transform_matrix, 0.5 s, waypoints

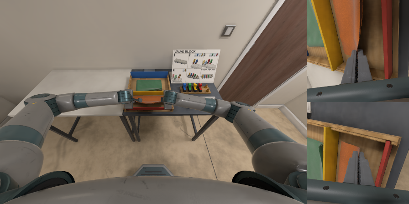R 643 -95 33, 55 0 -84, -84 -1 -55, 3. L 648 166 34, 55 0 -83, -83 -1 -55, 3. Base. Head 0 52. Camera 131 0 687, 61 0 -79, 0 -100 0
right matrix: 0.008 -0.835 0.550 0.643 -1.000 -0.008 0.001 -0.095 0.004 -0.550 -0.835 0.033; gripper: 0.003
left matrix: 0.008 -0.833 0.553 0.648 -1.000 -0.007 0.004 0.166 0.001 -0.553 -0.833 0.034; gripper: 0.003
base: 0.000 0.000 0.000
head: -0.001 0.907

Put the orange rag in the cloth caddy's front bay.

right matrix: 0.008 -0.837 0.547 0.636 -1.000 -0.009 0.001 -0.094 0.004 -0.547 -0.837 0.022; gripper: 0.000
left matrix: 0.007 -0.837 0.548 0.641 -1.000 -0.007 0.003 0.166 0.001 -0.548 -0.837 0.024; gripper: 0.000
head: 0.000 0.907
